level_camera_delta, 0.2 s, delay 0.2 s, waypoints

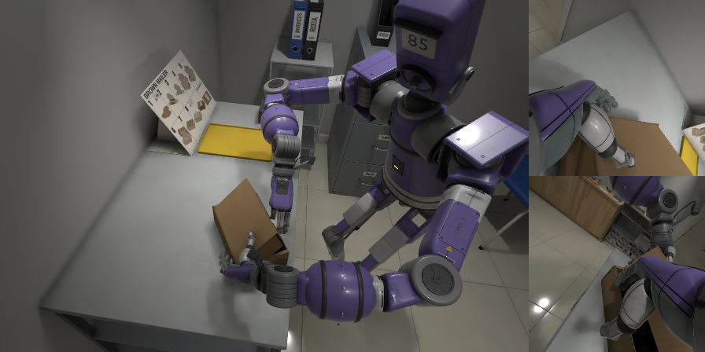R 87 710 523, -1 100 -6, -11 -6 -99, 70, tips 15 4 124, 23 89 126, 7 89 125, -10 40 66. L -44 686 409, -12 29 95, 70 -65 29, 85, tips 14 3 124, 21 -97 126, 4 -97 125, -12 -97 122. Base. Camera 805, 3 71 70, 100 -4 0

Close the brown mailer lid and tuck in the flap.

R497499499501501500501t500501500i501500500m498502500r500500500 L501500501500500500499t500500500i500500500m500500500r500505501 B500500500
